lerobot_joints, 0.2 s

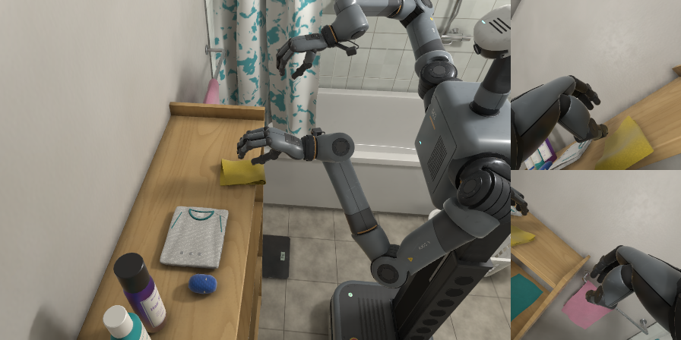R joints 76 105 -47 122 -96 51 -140, 532 -199 135, 41 8 -91, 89 16 42, 25, tips 17 26 124, 25 67 124, 6 68 124, -14 68 121. L joints 27 14 -29 120 -37 -68 45, 619 108 77, 80 10 -59, -58 -7 -81, 42, tips 17 -18 124, 26 -75 124, 6 -76 124, -15 -76 121. Torso joints 876. Camera 534 798 724, 7 -70 -71, -100 -10 0
{"right_j1.pos": 75.7, "right_j2.pos": 104.9, "right_j3.pos": -47.3, "right_j4.pos": 121.8, "right_j5.pos": -96.0, "right_j6.pos": 51.2, "right_j7.pos": -139.7, "right_grip.pos": 26, "right_thumb_x.pos": 16.6, "right_thumb_y.pos": 26.1, "right_thumb_z.pos": 123.7, "right_index_x.pos": 25.4, "right_index_y.pos": 67.4, "right_index_z.pos": 124.4, "right_middle_x.pos": 5.6, "right_middle_y.pos": 67.7, "right_middle_z.pos": 124.4, "right_ring_x.pos": -14.4, "right_ring_y.pos": 67.8, "right_ring_z.pos": 121.2, "left_j1.pos": 26.7, "left_j2.pos": 13.7, "left_j3.pos": -28.6, "left_j4.pos": 119.7, "left_j5.pos": -36.8, "left_j6.pos": -67.8, "left_j7.pos": 45.1, "left_grip.pos": 43, "left_thumb_x.pos": 16.9, "left_thumb_y.pos": -17.6, "left_thumb_z.pos": 123.5, "left_index_x.pos": 26.1, "left_index_y.pos": -75.4, "left_index_z.pos": 124.3, "left_middle_x.pos": 5.6, "left_middle_y.pos": -75.8, "left_middle_z.pos": 124.5, "left_ring_x.pos": -15.2, "left_ring_y.pos": -76.1, "left_ring_z.pos": 120.7, "t1.pos": 876.4}

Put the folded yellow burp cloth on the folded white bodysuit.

{"right_j1.pos": 75.8, "right_j2.pos": 104.6, "right_j3.pos": -47.3, "right_j4.pos": 121.8, "right_j5.pos": -96.3, "right_j6.pos": 51.4, "right_j7.pos": -139.5, "right_grip.pos": 26, "right_thumb_x.pos": 16.1, "right_thumb_y.pos": 25.4, "right_thumb_z.pos": 124.1, "right_index_x.pos": 25.8, "right_index_y.pos": 67.4, "right_index_z.pos": 124.4, "right_middle_x.pos": 5.6, "right_middle_y.pos": 67.3, "right_middle_z.pos": 124.5, "right_ring_x.pos": -14.9, "right_ring_y.pos": 67.8, "right_ring_z.pos": 121.1, "left_j1.pos": 19.2, "left_j2.pos": 15.1, "left_j3.pos": -33.9, "left_j4.pos": 124.8, "left_j5.pos": -46.7, "left_j6.pos": -67.4, "left_j7.pos": 50.6, "left_grip.pos": 54, "left_thumb_x.pos": 16.9, "left_thumb_y.pos": -12.6, "left_thumb_z.pos": 123.5, "left_index_x.pos": 27.1, "left_index_y.pos": -81.3, "left_index_z.pos": 124.3, "left_middle_x.pos": 5.6, "left_middle_y.pos": -81.0, "left_middle_z.pos": 124.5, "left_ring_x.pos": -15.2, "left_ring_y.pos": -81.1, "left_ring_z.pos": 120.7, "t1.pos": 876.5}
